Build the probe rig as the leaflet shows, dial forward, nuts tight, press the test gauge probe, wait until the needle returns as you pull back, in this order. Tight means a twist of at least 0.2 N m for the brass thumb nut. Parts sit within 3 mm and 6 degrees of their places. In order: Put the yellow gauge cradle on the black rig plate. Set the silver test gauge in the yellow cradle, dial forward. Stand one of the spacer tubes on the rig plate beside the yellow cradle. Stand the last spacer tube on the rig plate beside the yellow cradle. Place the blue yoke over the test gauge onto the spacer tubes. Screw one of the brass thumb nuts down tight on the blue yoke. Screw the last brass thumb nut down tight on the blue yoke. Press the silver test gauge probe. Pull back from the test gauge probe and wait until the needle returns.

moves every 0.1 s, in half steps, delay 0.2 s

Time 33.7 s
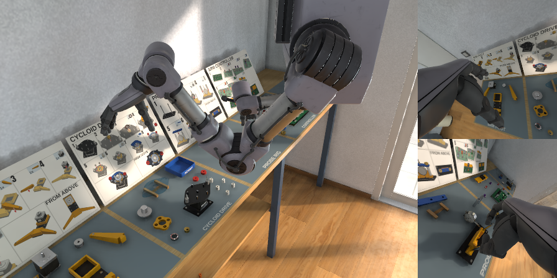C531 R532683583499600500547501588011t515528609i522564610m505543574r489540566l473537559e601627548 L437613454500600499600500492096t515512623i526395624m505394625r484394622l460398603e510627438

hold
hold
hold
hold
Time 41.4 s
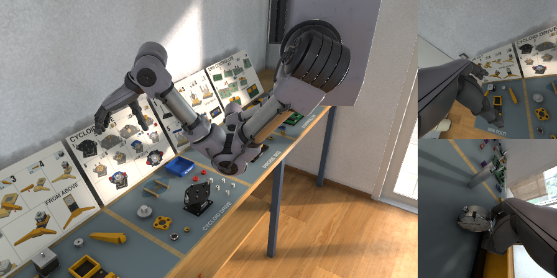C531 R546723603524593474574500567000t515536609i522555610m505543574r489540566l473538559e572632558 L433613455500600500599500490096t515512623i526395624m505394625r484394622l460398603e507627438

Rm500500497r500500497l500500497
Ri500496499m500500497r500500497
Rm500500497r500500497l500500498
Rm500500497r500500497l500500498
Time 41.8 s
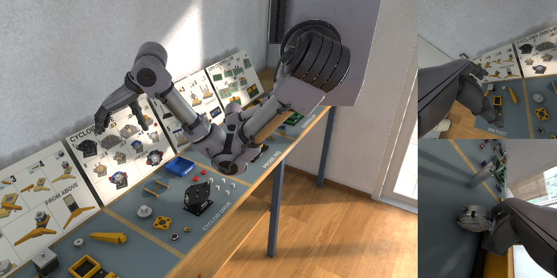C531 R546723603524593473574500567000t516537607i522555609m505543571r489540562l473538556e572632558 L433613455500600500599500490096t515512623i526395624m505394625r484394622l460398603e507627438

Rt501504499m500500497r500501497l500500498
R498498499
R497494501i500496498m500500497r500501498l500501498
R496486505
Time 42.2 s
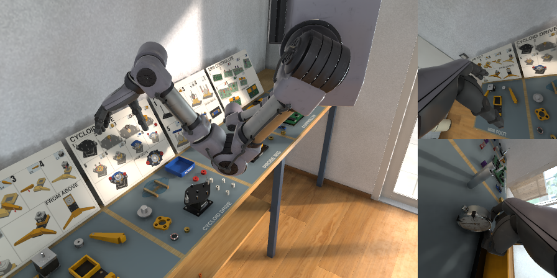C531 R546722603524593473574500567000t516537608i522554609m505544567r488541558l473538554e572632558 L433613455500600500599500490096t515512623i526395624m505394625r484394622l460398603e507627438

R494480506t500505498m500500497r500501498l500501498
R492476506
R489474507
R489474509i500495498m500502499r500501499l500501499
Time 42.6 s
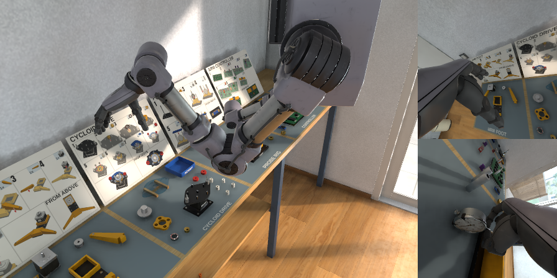C531 R545719604524593474574500567000t515537608i522554609m505544564r488542557l473539552e573632559 L433613455500600500599500490096t515512623i526395624m505394625r484394622l460398603e507627438

R486474510
R486476510
R486476510
R486478510
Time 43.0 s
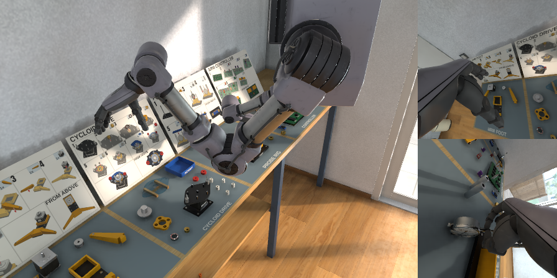C531 R542713606524593474574500567000t515537608i521554609m505545563r488543555l472540551e574630563 L433613455500600500599500490096t515512623i526395624m505394625r484394622l460398603e507627438

R489482509
R492488506
R494492504
hold
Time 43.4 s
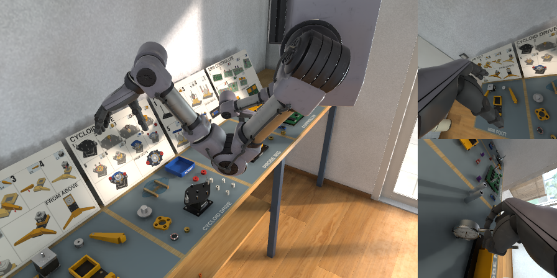C531 R539709607524593474574500567000t515537608i521554610m505545563r488543555l472540551e573629565 L433613455500600500599500490096t515512623i526395624m505394625r484394622l460398603e507627438

hold
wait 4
Rt502504498i500494496
hold
R498498499
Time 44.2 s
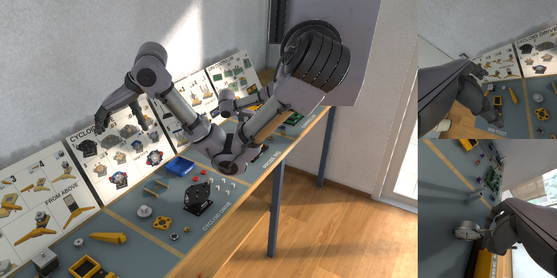C531 R539709608524593473574500567000t515537608i521554610m505545563r488543555l472540551e573628565 L433613455500600500599500490096t515512623i526395624m505394625r484394622l460398603e507627438

R498496499500496500500
R500490500499488496500
R500486500497482491500
R498480499497476489500
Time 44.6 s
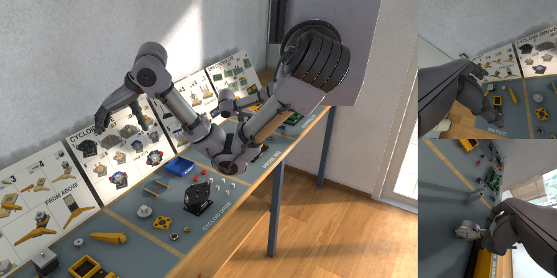C531 R539708608525593474572500569000t515537608i521554610m505545563r488543555l472540551e574628565 L433613455500600500599500490096t515512623i526395624m505394625r484394622l460398603e507627438

R495474496498468487500
R494470494498462482500
R491468490498456480500
R489466488501450479500
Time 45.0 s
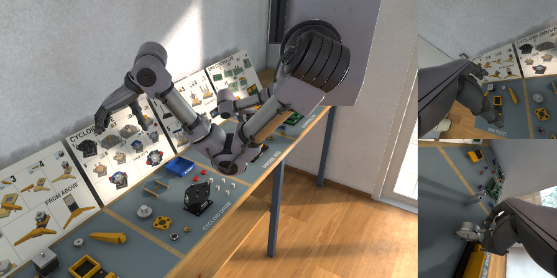C531 R539704608537590478559496581000t516537608i521554610m505545563r488543555l472540551e574629563 L433613455500600500599500490096t515512623i526395624m505394625r484394622l460398603e507627438

R489466484503448478500
R485464480505444479500
R486464478507442479500
R488468479509442480500
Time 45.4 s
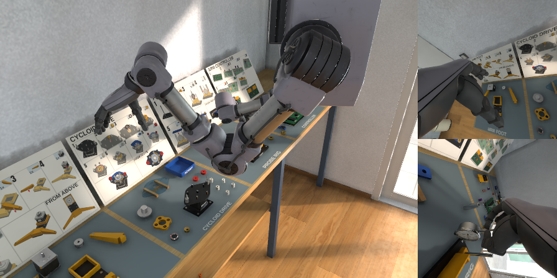C531 R537695605558582499519488597000t516537608i521554610m505545563r488543555l472540551e578633554 L433613455500600499599500490096t515512623i526395624m505394625r484394622l460398603e507627438

R486472478510442484500
R489476477510444489500
R491480478510446491500
R495486477508452494500
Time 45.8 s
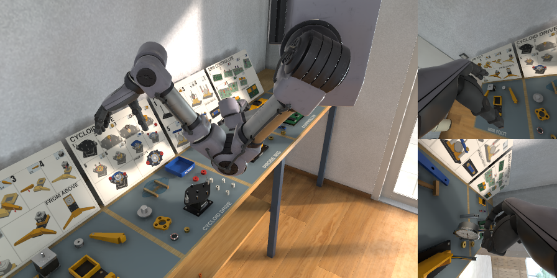C531 R534687602562572531474482595000t516537608i521554610m505545563r488543555l472540551e588633544 L433613455500600499599500490096t515512623i526395624m505394625r484394622l460398603e507627438

R497492478504456499500
R503498478502460501500
R510500478500468500500
R514502477499476502500
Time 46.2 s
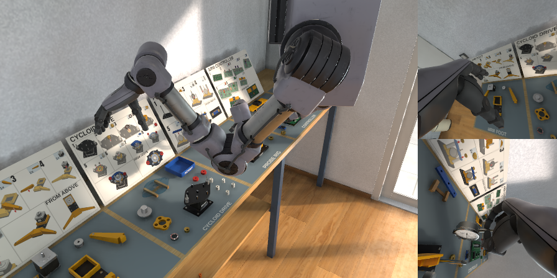C531 R532684598552568553445479581000t516537608i521554610m505545563r488543555l472540551e597630539 L433613455500600499599500490096t515512623i526395624m505394625r484394622l460398603e507627438

R516500478499482502500
R519500481500488500500
R523502482
R524504485
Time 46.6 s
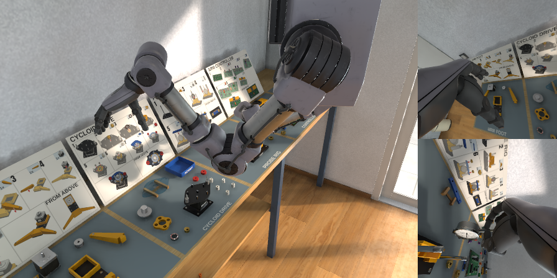C531 R535684593540567563429479567000t516537608i521554610m505545563r488543555l472540551e608625536 L433613455500600500599500490096t515512623i526395624m505394625r484394622l460398603e507627438

R522504484t500504499
R522504484497500501500
R520506485
R518508489500500500500
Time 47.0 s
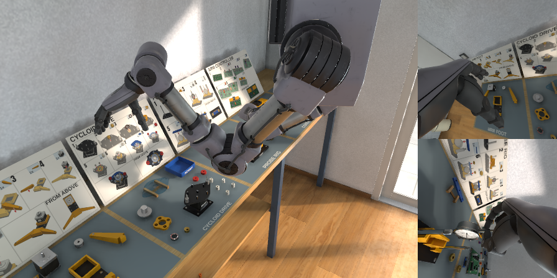C531 R540685589539567563428479567000t515537608i521554610m505545563r488543555l472540551e612622533 L433613455500600500599500490096t515512623i526395624m505394625r484394622l460398603e507627438

R514508490
R511504493
R508502496
R505502497
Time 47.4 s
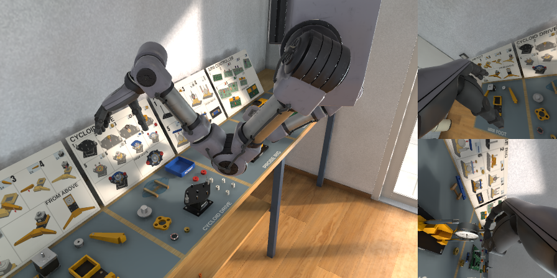C531 R543687587539568563428479566000t515536609i521553610m505545563r488543555l472540551e614621531 L433613455500600499599500490096t515512623i526395624m505394625r484394622l460398603e507627438

hold
hold
hold
R498502499500504500500
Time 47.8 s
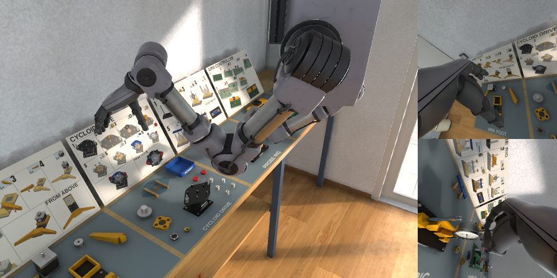C531 R544687586539568563428479566000t515536609i521553610m505545563r488543555l472540551e614621530 L433613455500600499599500490096t515512623i526395624m505394625r484394622l460398603e507627438

R497508501500506500500
R497514503500510500500
R497520503500514500500
R497526501500510500500
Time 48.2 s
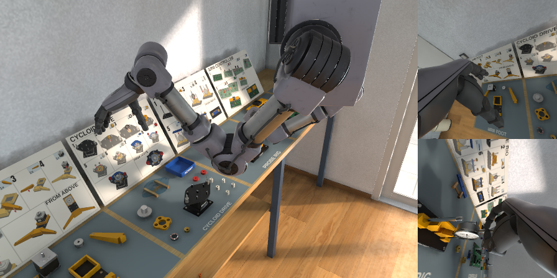C531 R544688586541568562430479569000t515536609i521553610m505545563r488543555l472540551e612623529 L433613455500600499599500490096t515512623i526395624m505394625r484394622l460398603e507627438

R498526499500506500500
R500520500
R498512499
hold
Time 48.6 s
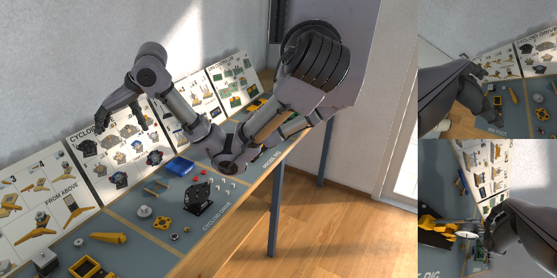C531 R544694587545568559436479574000t515536609i521553610m505545563r488543555l472540551e608626528 L434613455500600499599500490096t515512623i526395624m505394625r484394622l460398603e507627438

R500500500
hold
hold
R500502500
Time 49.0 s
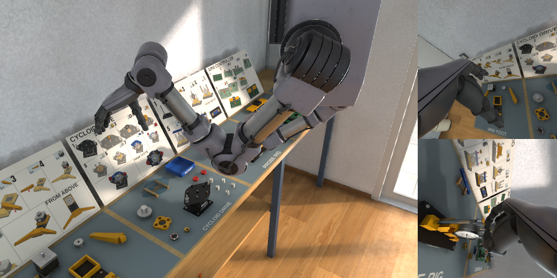C531 R544695587545568559436479574000t515536609i521553610m505545563r488543555l472540551e607626528 L433613455500600500599500490096t515512623i526395624m505394625r484394622l460398603e507627438

R500508500
R500510500
R500510500
R499510502
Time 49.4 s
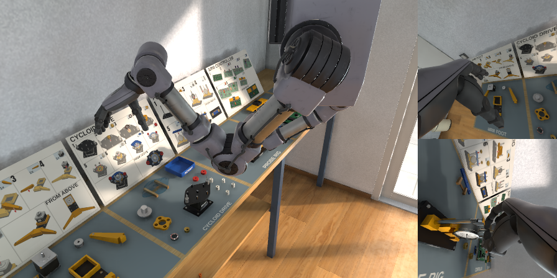C531 R544696587545568559435479573000t515536609i521553610m505545563r488543555l472540551e607626528 L433613455500600500599500490096t515512623i526395624m505394625r484394622l460398603e507627438

R499510502
hold
hold
R498500499
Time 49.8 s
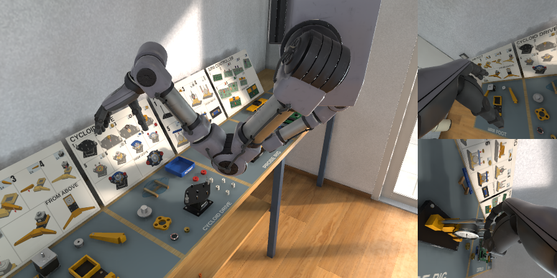C531 R544698587545568559435479574000t515536609i521553610m505545563r488543555l472540551e606627528 L433613455500600499599500490096t515512623i526395624m505394625r484394622l460398603e507627438

hold
R496500501
R496500501
R496502501
R499504502
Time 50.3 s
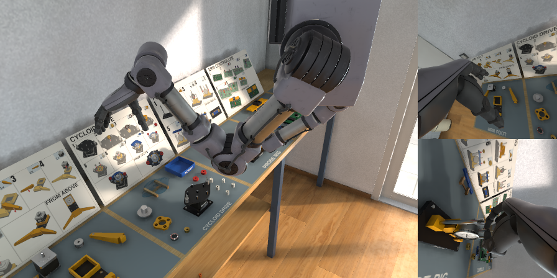C531 R543698587545568559435479573000t515536609i521553609m505545563r488543555l472540551e606627528 L434613455500600499599500490096t515512623i526395624m505394625r484394622l460398603e507627438

R499506502t502505498
hold
Rt502504498i500496497
Rt501501499i500499499
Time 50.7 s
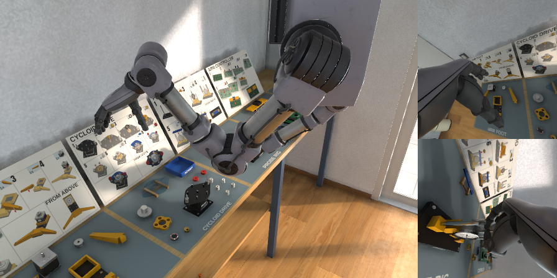C531 R543699587545567559435479573000t515536609i521553609m505545563r488543555l472540551e605628528 L434613455500600500599500490096t515512623i526395624m505394625r484394622l460398603e507627438

Rt500499500i500501500
hold
Rt500499500i500501500
R500500500t500498500i500502500
Rt500496500i500504500
Rt500494500i501507500m500499503r500499503l500499502
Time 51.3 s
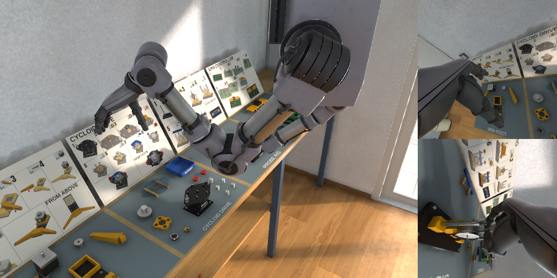C531 R543699587545568558435479574000t515535609i522554609m505545563r488543555l472540551e605628528 L433613455500600500599500490096t515512623i526395624m505394625r484394622l460398603e507627438

Rt500496500m500498507r500499505l500499504
Rt500499500m500498507r500499506l500499504
Rt500501500m500499507r500499506l500499505
R499492497m500500505r500499505l500499504
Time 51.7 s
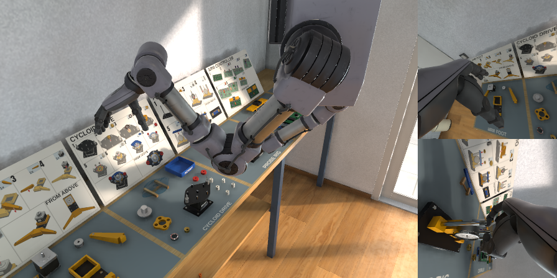C531 R543700587545568558435479574008t515530609i522561609m505544568r488542559l473539554e605628528 L433613455500600500599500490096t515512623i526395624m505394625r484394622l460398603e507627438

R497484497r500499504l500499503
R496472494l500500502
R494460492l500500501
R495458490499500502500
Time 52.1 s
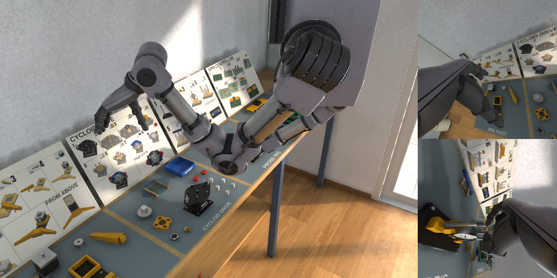C531 R542697587545568558435479573007t515531609i522562609m505543574r489540566l473538559e606627528 L433613455500600500599500490096t515512623i526395624m505394625r484394622l460398603e507627438

R494460494496502505500
R496464501485506512500
R496462507477510520500
R496460511470512526500
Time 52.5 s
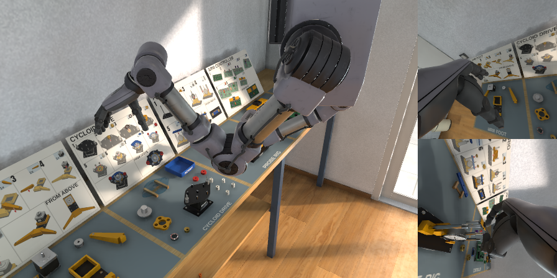C531 R541688585543571556437479575007t515531609i522562609m505543574r489540566l473538559e610625528 L433613455500600499599500490096t515512623i526395624m505394625r484394622l460398603e507627438

R494462513467512529500t501501500
R494470511473510523500
R496482505483506513500
R500492500
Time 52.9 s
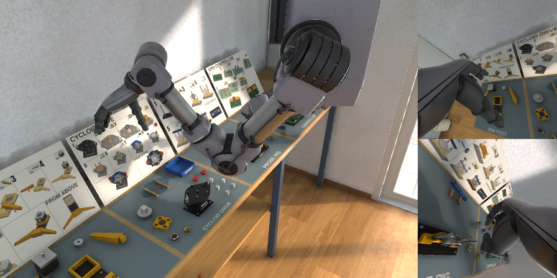C531 R539681586533587537446485583007t515531609i522562609m505543574r489540566l473538559e615618539 L433613455500600500599500490096t515512623i526395624m505394625r484394622l460398603e507627438

R500496500497502501500
hold
hold
hold
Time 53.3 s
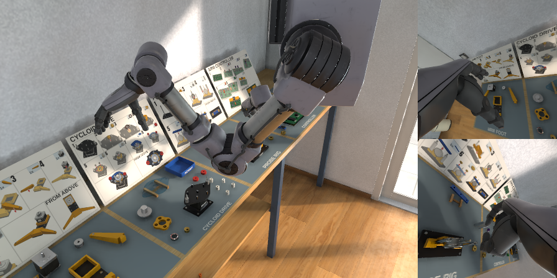C531 R539679586528592528450489586006t516531609i522562609m505543574r489540566l473538559e617615546 L433613455500600499599500490096t515512623i526395624m505394625r484394622l460398603e507627438

hold
Rt500499501i500501502m500500501
Rt499492508i501510511m500501512
Rt499478515i502526516m500513534
Rt499466513i503536511m500544546
Rt501469506i503529503m500557535
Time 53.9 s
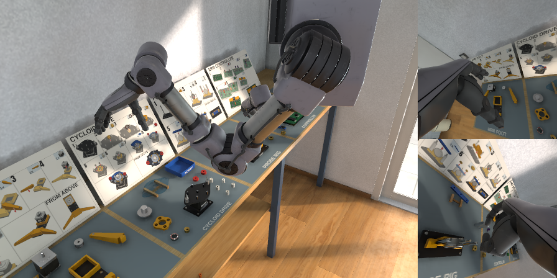C531 R539679586528592528450489586010t515529611i522565614m505543578r489540566l473538559e617615546 L433613455500600500599500490096t515512623i526395624m505394625r484394622l460398603e507627438

Rt501480500i501514500m500545515
Rt500490498i501506499m500523502
Rt500496499
hold
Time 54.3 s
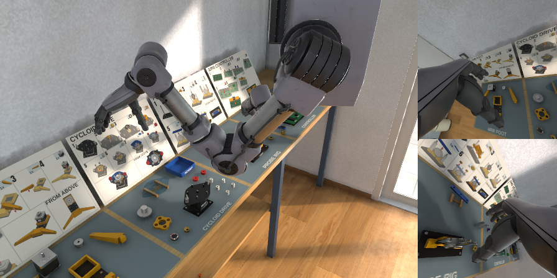C531 R539679586528592528450489586094t515492624i526604625m505598626r489540566l473538559e617615546 L433613455500600500599500490096t515512623i526395624m505394625r484394622l460398603e507627438

B497497500
B490490500
B481481501
B471471501
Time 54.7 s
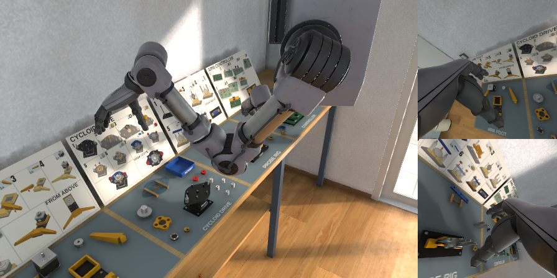C531 R539679586528592528450489586096t515488623i526606624m505606626r489540566l473538559e617615546 L434613455500600499599500490096t515512623i526395624m505394625r484394622l460398603e507627438

B464465501
B459460501
B458459501
B460460501
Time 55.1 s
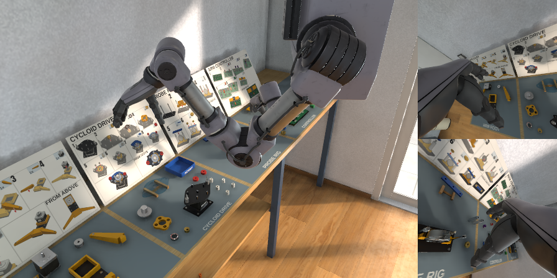C531 R554679599528592529450489586096t515488623i526606624m505606626r489540566l473538559e634615560 L449613467500600500599500490096t515512623i526395624m505394625r484394622l460398603e525627452

B464464500
B470470500
B478478501
B488488501
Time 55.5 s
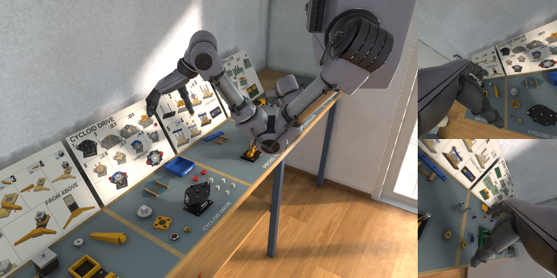C531 R573679614528592529449489586096t515488623i526606624m505606626r489540566l473538559e652615575 L468613482500600500599500490096t515512623i526395624m505394625r484394622l460398603e543627467

hold
hold
hold
hold
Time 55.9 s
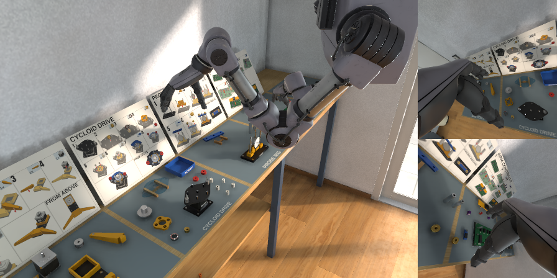C531 R578679618528592529449489585096t515488623i526606624m505606626r489540566l473538559e656615578 L473613486500600499600500490096t515512623i526395624m505394625r484394622l460398603e546627469

hold
hold
R487500506497496503500t500503501i499494501m500497500
R470500513492492506500t500506501i499491501m500494499
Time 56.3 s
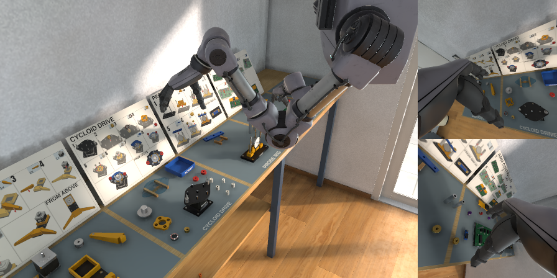C531 R578679618528592529449489585096t515488623i526606624m505606626r489540566l473538559e655615578 L473613486500600500600500490096t515512623i526395624m505394625r484394622l460398603e546627469

R445498526484488509500t500509501i499489500m500491499
R423504535477482513500t500510500i499490500m500490500
R405526544473476518500t500510500i499490500m500490500
R398552546470474521500t500510500i499490500m500490500
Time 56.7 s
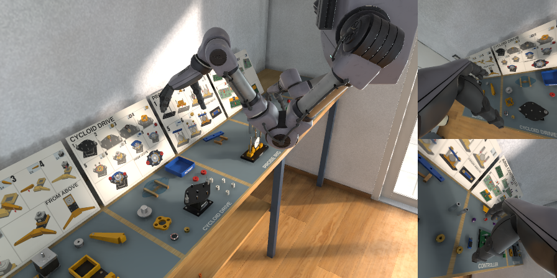C531 R566680623519596520442495581081t515498624i525592625m505596625r489540566l473538559e650611593 L473613486500600499600500490096t515512623i526395624m505394625r484394622l460398603e546627469

R409570539474478521500t500510500i499490500m500490500
R426580532479484518500t500511500i499490500m500489500
R454570518487490513500t500511500i499490500m500489500
R478548509496494507500t500511500m500489500
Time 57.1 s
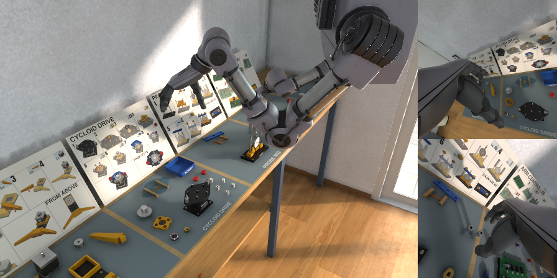C531 R547692631505600504430500572059t515509624i524581625m505585625r489540566l473538559e640612602 L473613486500600499600500490096t515512623i526395624m505394625r484394622l460398603e546627469

R493532502t500510500i500495500m500494500
R498520499499500502500t500503500i500496500m500495500
R500510500t500503500m500496500
Rm500499500
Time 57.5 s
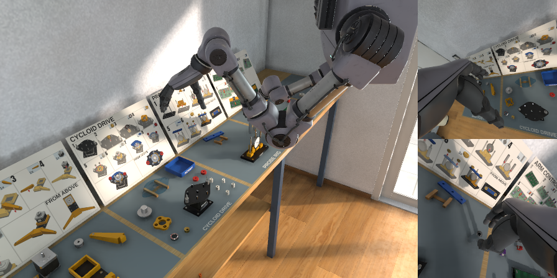C531 R542702632500600500428500569034t515522624i523571625m505572625r489540566l473538559e633621597 L473613486500600499600500490096t515512623i526395624m505394625r484394622l460398603e546627469

Rt500507498i500497499m500497499r500500498l500500498
Rt500501500i500499500m500499500r500499500l500500501
Rt500502500i500499500m500498500r500499500l500500501
Rt500498501i500501501m500501501r500500501
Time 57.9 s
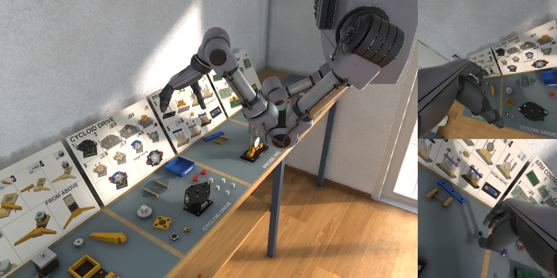C531 R542703633500600500428500569028t515526624i522568625m505569625r489540565l473538558e633621597 L473613486500600500600500490096t515512623i526395624m505394625r484394622l460398603e546627469

Ri500501500
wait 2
R500506500
R501514498500498500500
R501524498
R500532500
R498528499
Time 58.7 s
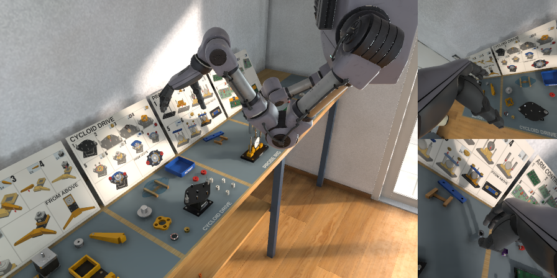C531 R543705632500600500427500569030t515525624i522569625m505570626r489540566l473538560e632623595 L473613486500600499600500490096t515512623i526395624m505394625r484394622l460398603e546627469

R500518500
hold
hold
R498500499
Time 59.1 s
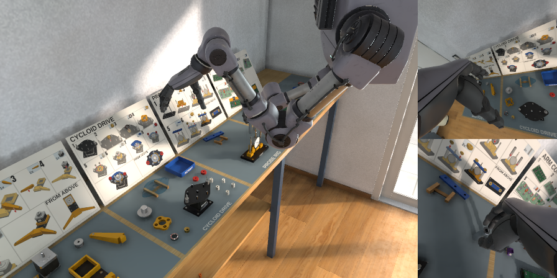C531 R543710632500600500427500569030t515525624i522569625m505570626r489540566l473538560e630625592 L473613486500600499600500490096t515512623i526395624m505394625r484394622l460398603e546627469

Rt500504500i500497500m500496500
Rt500505500i500496500m500494500
Rt500505500i500496500m500494500
Rt500505500i500496500m500494500
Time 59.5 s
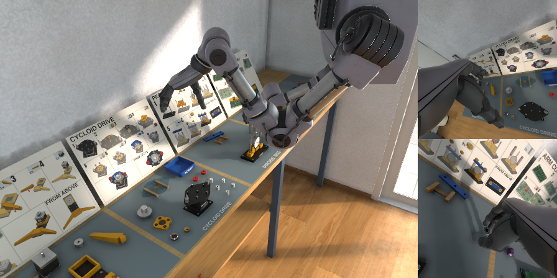C531 R542710632500600500427500569024t515528624i522567625m505566626r489540566l473538560e630625592 L473613486500600500600500490096t515512623i526395624m505394625r484394622l460398603e546627469

Rt500504500i500496500m500494500
Rt500504500i500496500m500494500
Rt499505500i500496500m500494500
Rt499500500i500495500m500499499
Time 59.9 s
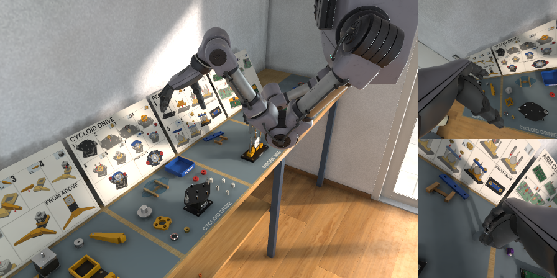C531 R542710632500600500427500569013t515532625i522562625m505559626r489540566l473538560e630625592 L473613486500600500600500490096t515512623i526395624m505394625r484394622l460398603e546627469

Rt500503499i500499500m500498499
Rt501508497i500498499m500496498r500500498l500500498
Rt501510497r500500497
Rt501507498r500500497l500500497
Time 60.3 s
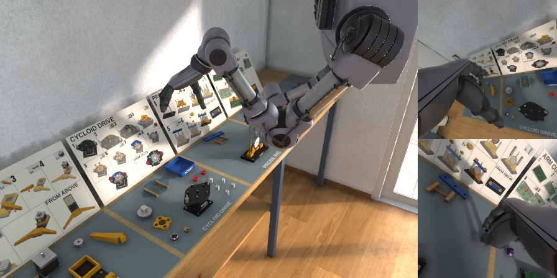C531 R542710632500600500427500569012t515532625i522561626m505558626r489540566l473538560e630625592 L473613486500600500600500490096t515512623i526395624m505394625r484394622l460398603e546627469

Ri500497499r500500497
R500494500r500500497l500500498
R500486500r500500497l500500498
R501468498r500501498l500500498
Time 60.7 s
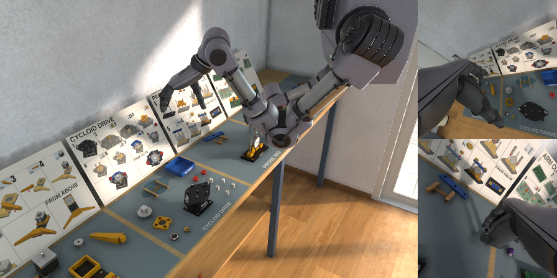C531 R542710632500600500427500569011t515534624i522561625m505557626r489540561l473538556e630625592 L473613486500600499600500490096t515512623i526395624m505394625r484394622l460398603e546627469

R499448496i500496499r500501498l500501498
R498426480500494500500
R495406458500486500500t501507498m500496498r500501498l500501498
R492398430498476499500t501508498
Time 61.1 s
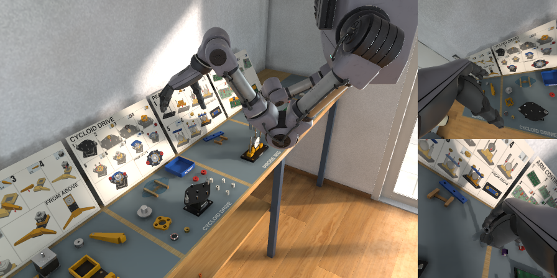C531 R542699630500600500426499568011t515534624i522561625m505557626r488541559l473539554e635619598 L473613486500600500600500490096t515512623i526395624m505394625r484394622l460398603e546627469

R489404406498470499500m500495498r500501498l500501498
R489418389501464498500m500496498
R488436384501462498500i500495498r500501499l500501499
R489460389498464499500
